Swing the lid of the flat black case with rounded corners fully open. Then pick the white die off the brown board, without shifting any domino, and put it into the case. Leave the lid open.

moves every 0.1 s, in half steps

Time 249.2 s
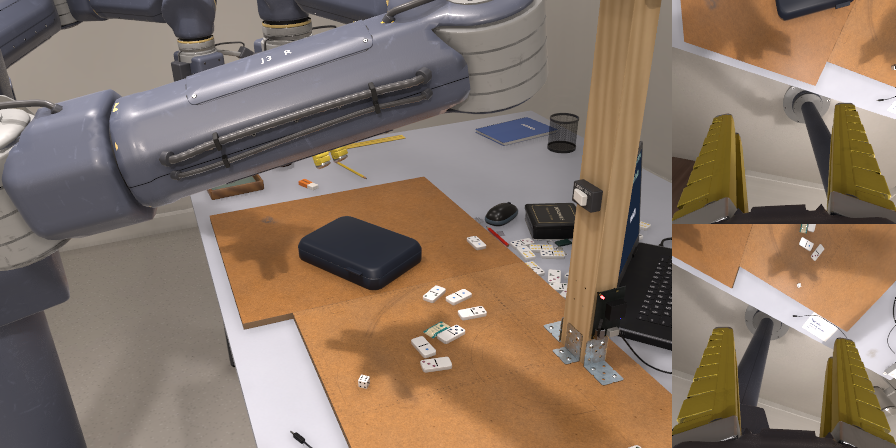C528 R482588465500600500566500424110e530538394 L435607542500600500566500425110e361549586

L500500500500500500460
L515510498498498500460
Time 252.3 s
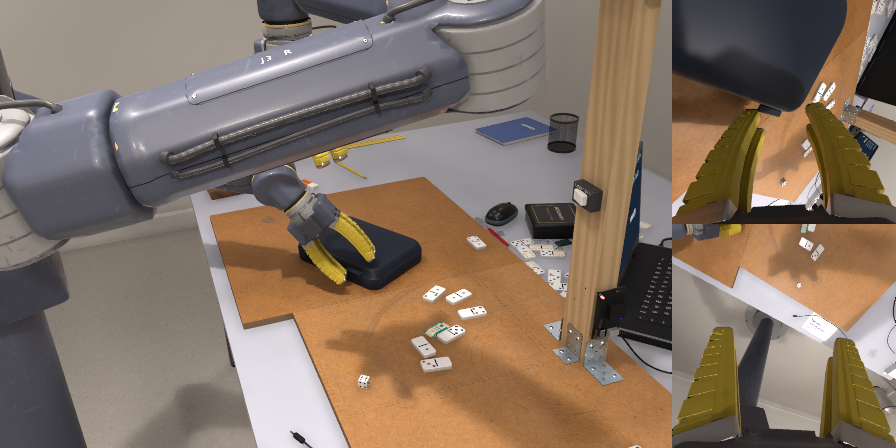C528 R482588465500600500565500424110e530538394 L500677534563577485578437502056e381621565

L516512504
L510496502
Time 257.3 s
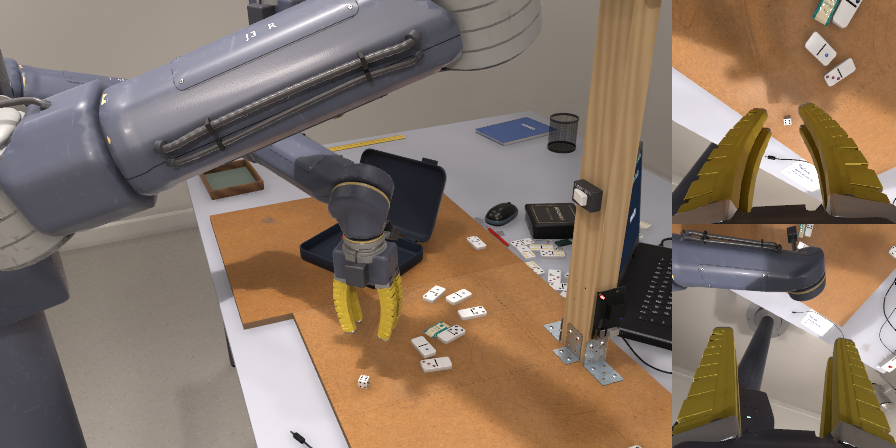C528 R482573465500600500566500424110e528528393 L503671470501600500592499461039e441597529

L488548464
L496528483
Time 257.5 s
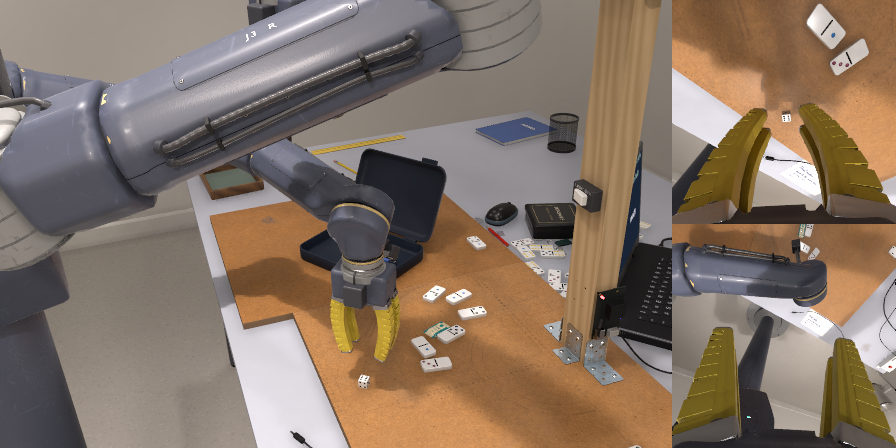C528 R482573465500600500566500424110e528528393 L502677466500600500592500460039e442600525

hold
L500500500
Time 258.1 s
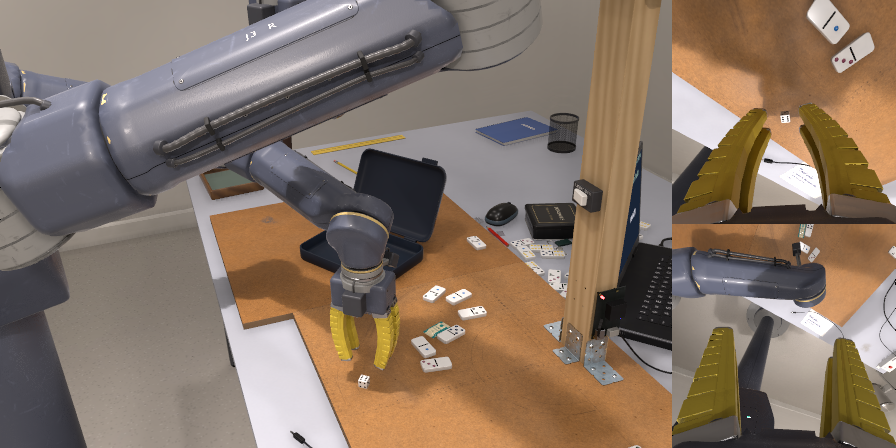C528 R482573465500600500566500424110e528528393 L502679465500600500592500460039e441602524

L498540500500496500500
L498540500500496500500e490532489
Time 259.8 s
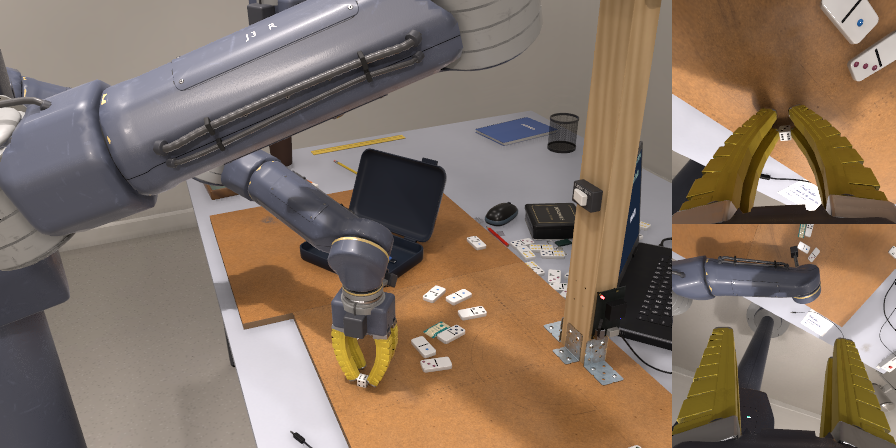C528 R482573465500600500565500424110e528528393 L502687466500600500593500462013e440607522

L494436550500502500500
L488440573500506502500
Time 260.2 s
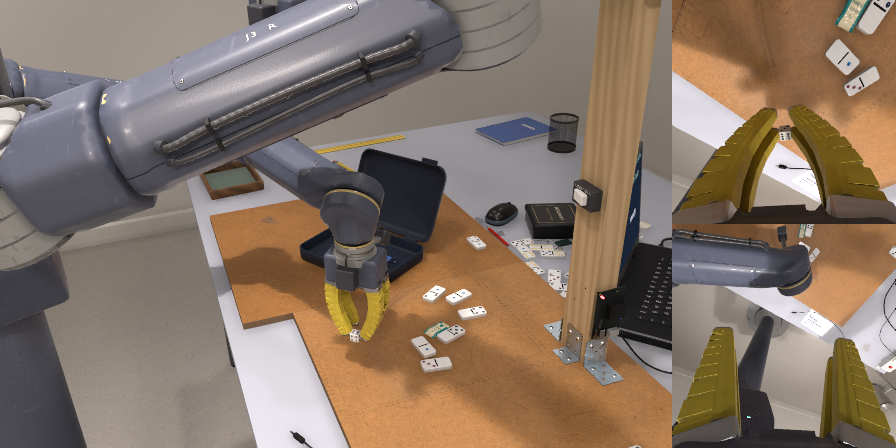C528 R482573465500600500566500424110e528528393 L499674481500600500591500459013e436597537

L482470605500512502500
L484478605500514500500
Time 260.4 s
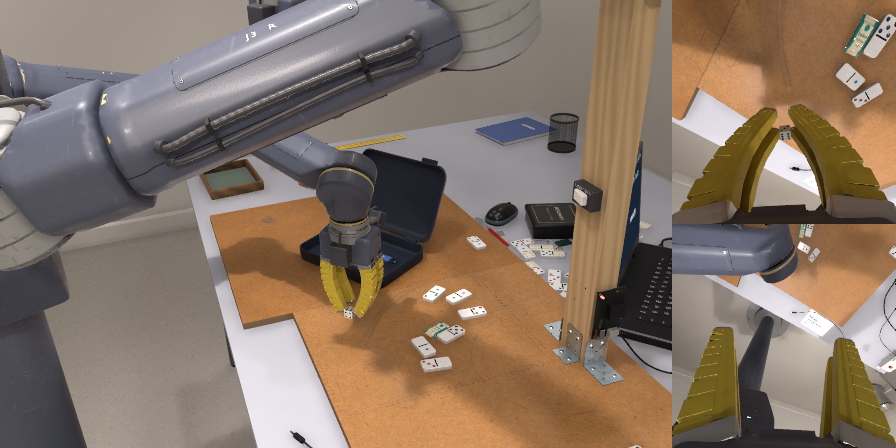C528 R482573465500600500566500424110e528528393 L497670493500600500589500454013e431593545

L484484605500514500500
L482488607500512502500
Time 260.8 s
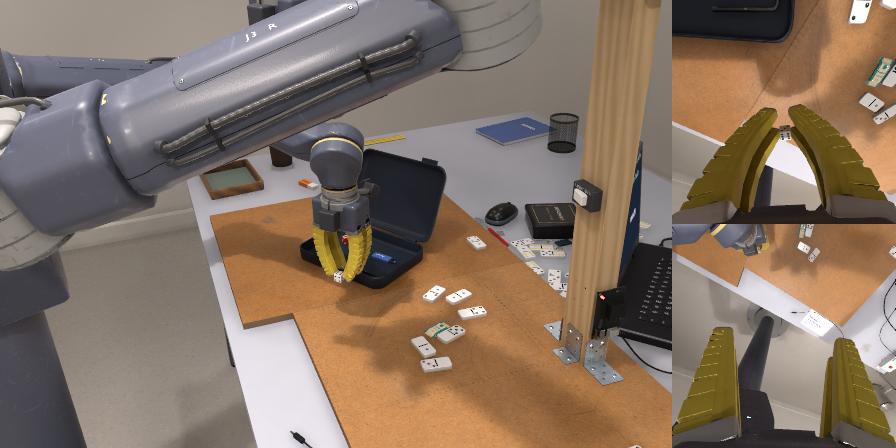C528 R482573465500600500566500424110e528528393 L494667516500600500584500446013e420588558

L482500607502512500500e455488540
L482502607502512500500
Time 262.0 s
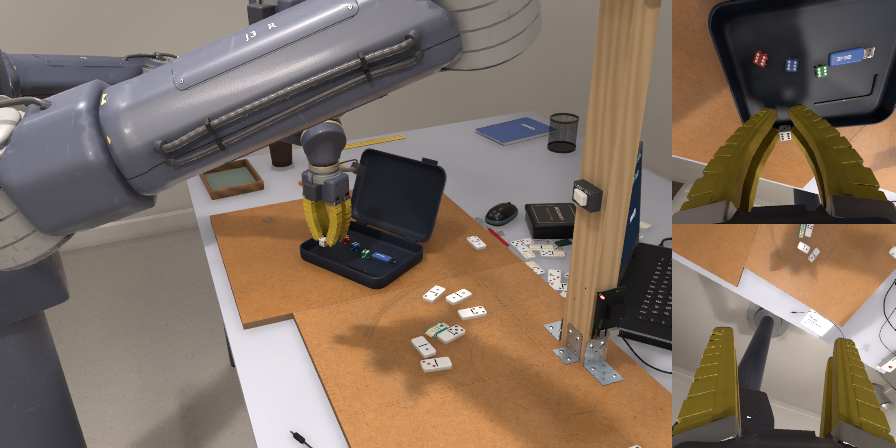C528 R482573465500600500566500424110e528528393 L486677564500600500574500433013e405588569

L500516500
L502534500
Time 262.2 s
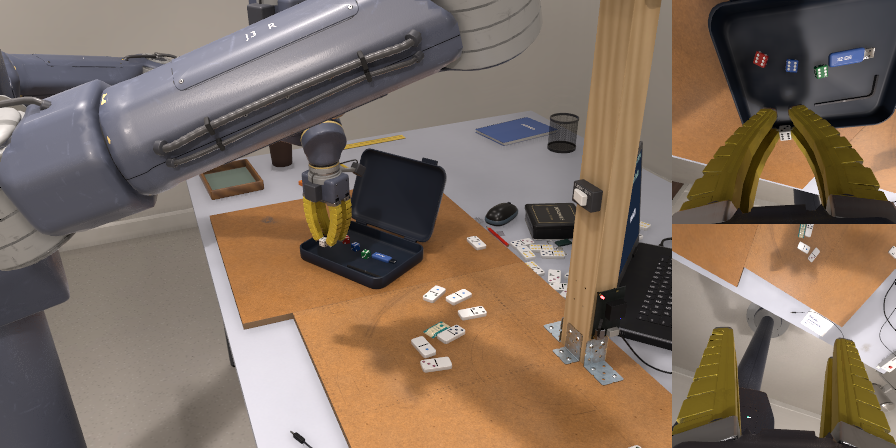C528 R482573465500600500566500424110e528528393 L486678564500600500574500433013e405589569

L502542499
L500538500
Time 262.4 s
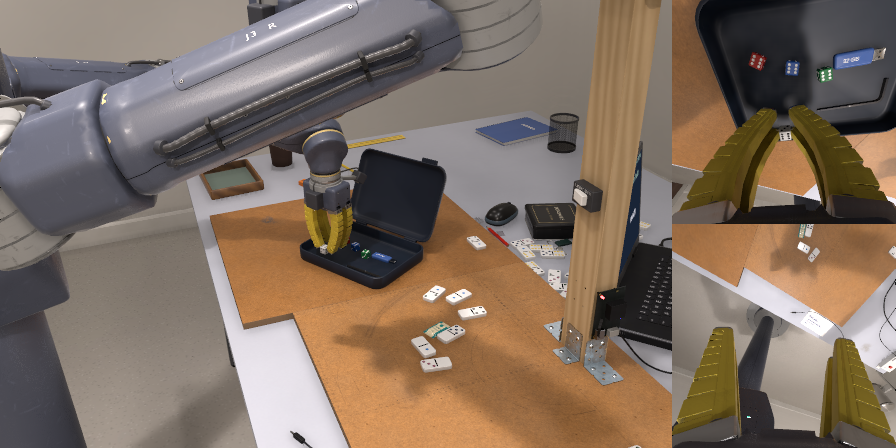C528 R482573465500600500566500424110e528528393 L486683564500600500574500433013e406592567

L500532500
L502522500
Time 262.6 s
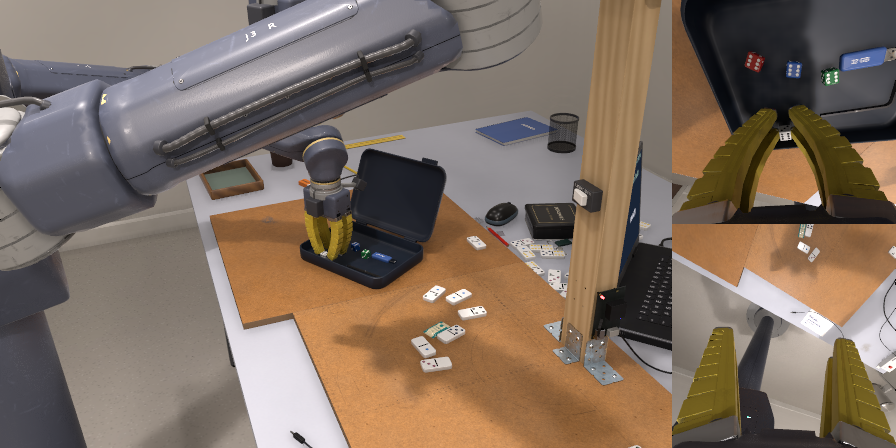C528 R482573465500600500566500424110e528528393 L486686564500600500574500433013e406594566

L500512498
hold
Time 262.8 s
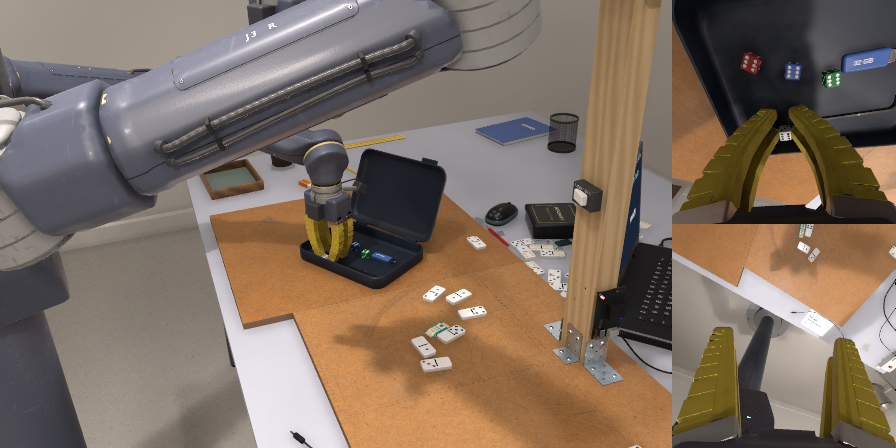C528 R482573465500600500566500424110e528528393 L486688564500600500574500433013e407595565

hold
L500502500500500500514
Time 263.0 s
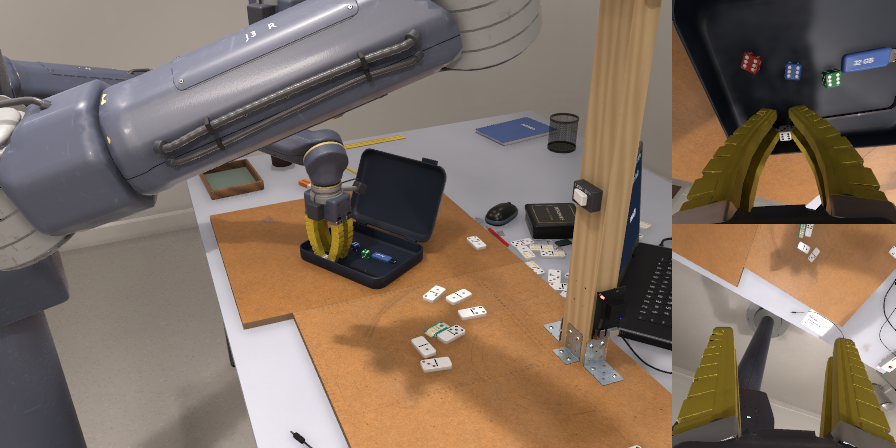C528 R482573465500600500566500424110e528528393 L486688564500600500574500433013e407595565

L500502500500500500512
hold
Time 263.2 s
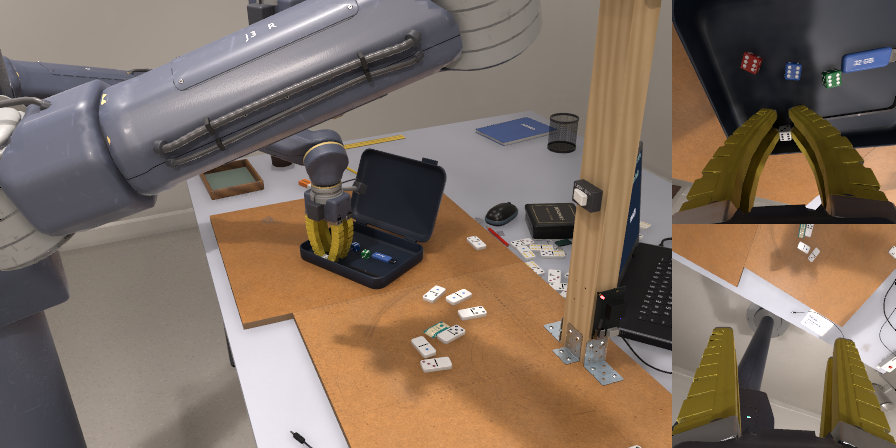C528 R482573465500600500566500424110e528528393 L486688564500600500574500433015e407595565

hold
hold
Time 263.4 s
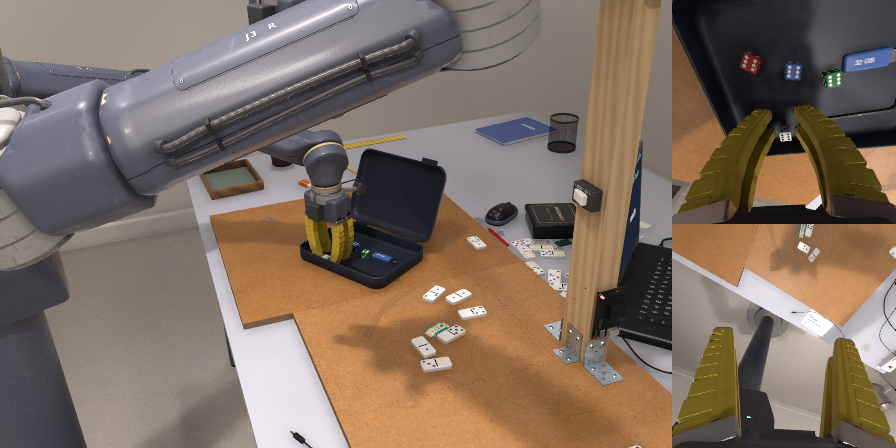C528 R482573465500600500566500424110e528528393 L486688564500600500574500433027e407595565

hold
L500486500
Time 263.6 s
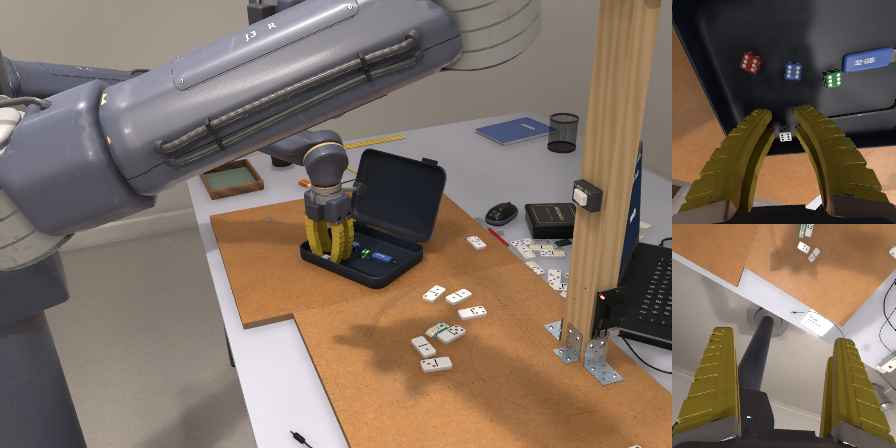C528 R482573465500600500566500424110e528528393 L486688564500600500574500433027e407595565

L498466500
L493444496e483472520
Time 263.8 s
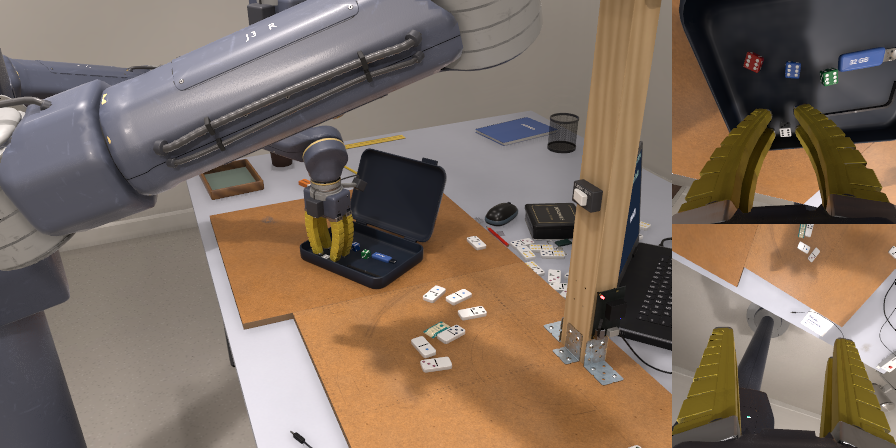C528 R482573465500600500566500424110e528528393 L486685564500600500574500433027e406593567

L486426490
L476422482500500502540
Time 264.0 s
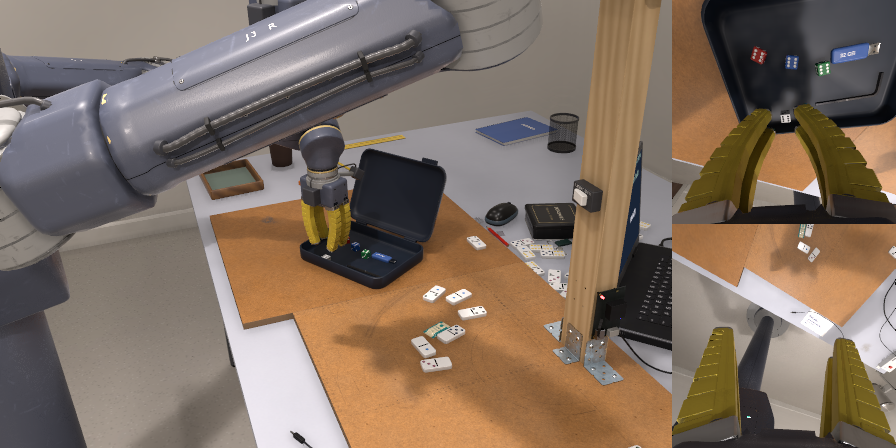C528 R482573465500600500566500424110e528528393 L485677563500600501574500433027e403589570

L464428471500500502540
L457444467498500501540
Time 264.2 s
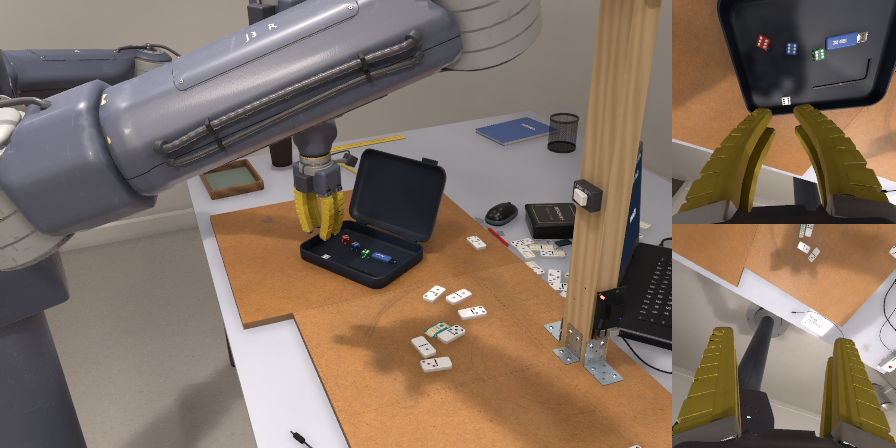C528 R482573465500600500566500424110e528528393 L481668560500600501574500433027e399583573

L456464469498500501540
L469480476498500501531
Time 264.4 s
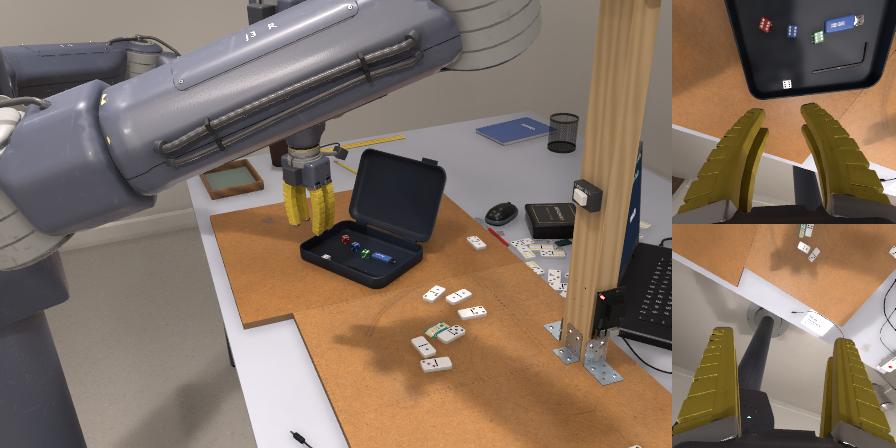C528 R482573465500600500566500424110e528528393 L476664556500600501574500433051e395581576

hold
hold
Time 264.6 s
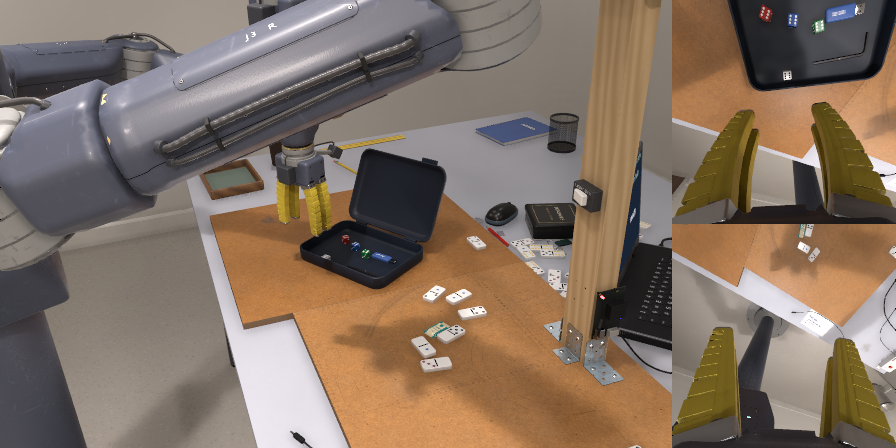C528 R482573465500600500566500424110e528528393 L474663555500600500574500433071e394580576

L500502500
hold
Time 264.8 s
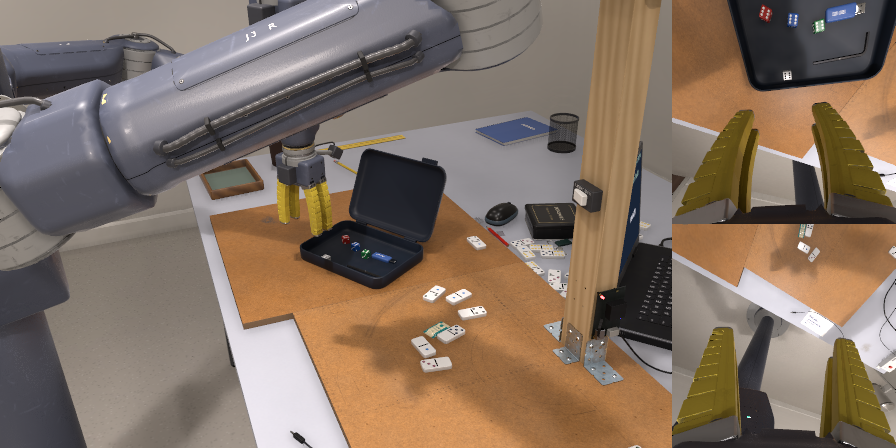C528 R482573465500600500565500424110e528528393 L474663555500600500574500433071e394580576

hold
hold
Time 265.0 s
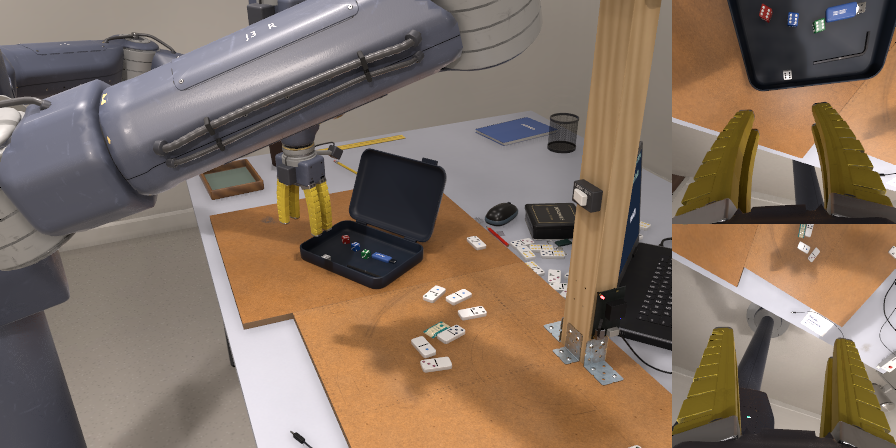C528 R482573465500600500566500424110e528528393 L474663555500600500574500433071e394580576

hold
hold
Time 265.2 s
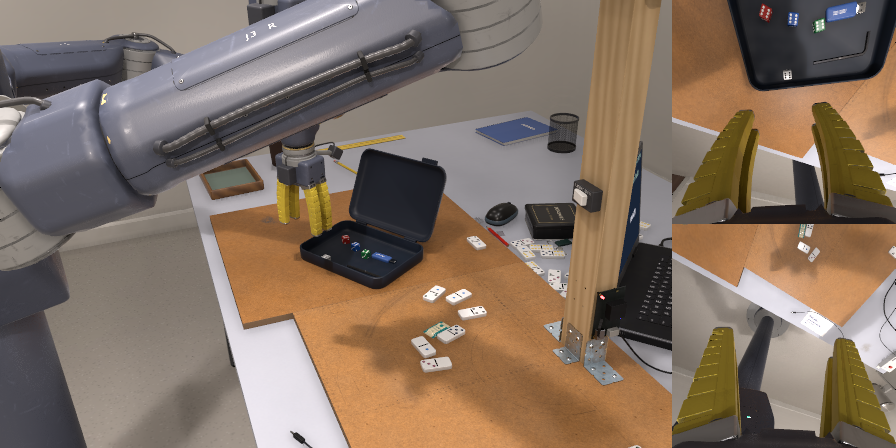C528 R482573465500600500566500424110e528528393 L474663555500600500574500433071e394580576

hold
hold
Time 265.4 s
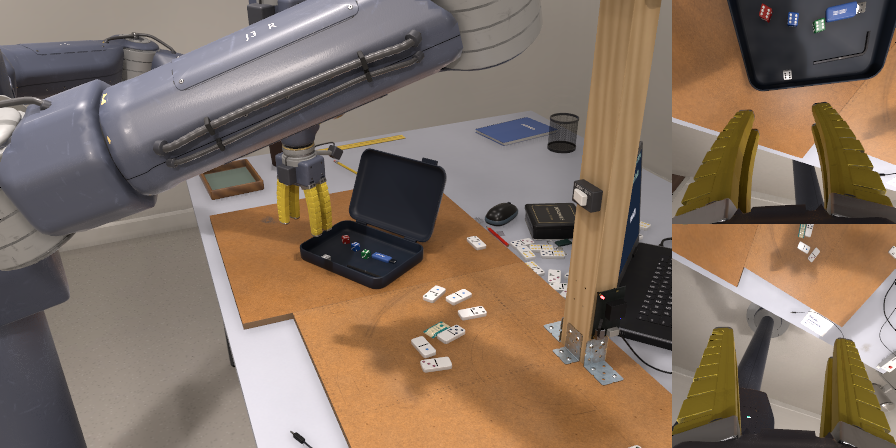C528 R482573465500600500566500424110e528528393 L474663555500600500574500433071e394580576

done
